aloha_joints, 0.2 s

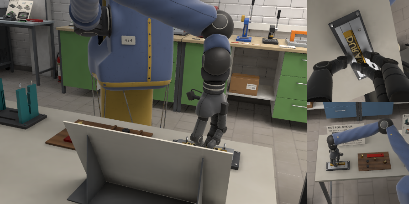R joints 113 7 -121 78 -65 31 42, 858 66 927, -6 5 -100, -50 87 7, 12, tips 0 -27 176, 15 23 179, -15 -7 164. Torso joints 605. Base. Camera 1599 -322 1358, -90 26 -35, 26 97 4
[1.964, 0.118, -2.106, 1.367, -1.140, 0.548, 0.734, 0.08, 0.000, -0.027, 0.176, 0.015, 0.023, 0.179, -0.015, -0.007, 0.164, 0.605, 0.000, 0.000, 0.000]

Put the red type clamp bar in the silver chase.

[1.964, 0.117, -2.106, 1.367, -1.140, 0.549, 0.734, 0.08, 0.000, -0.026, 0.176, 0.015, 0.024, 0.178, -0.015, -0.008, 0.164, 0.605, 0.000, 0.000, 0.000]
